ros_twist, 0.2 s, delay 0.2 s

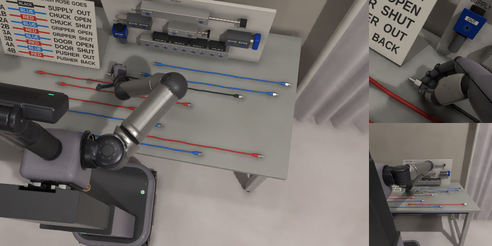R 472 -42 793, 15 45 -88, 99 -7 14, 7, tips 14 32 103, 19 50 105, 5 52 105, -8 34 49. Base. Camera -178 -425 2281, 30 4 -95, 9 -100 -2

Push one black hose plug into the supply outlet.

twist: {linear: {x: 0.010, y: -0.006, z: 0.064}, angular: {x: 0.00, y: 0.00, z: -0.18}}
gripper: {position: 0.000}
thumb: {thumb_x: 0.000, thumb_y: 0.000, thumb_z: 0.000}
index: {index_x: 0.000, index_y: 0.000, index_z: 0.000}
middle: {middle_x: 0.000, middle_y: 0.000, middle_z: 0.000}
ring: {ring_x: 0.000, ring_y: 0.000, ring_z: 0.000}
cmd_vel: {linear: {x: 0.000, y: 0.000}, angular: {z: 0.00}}
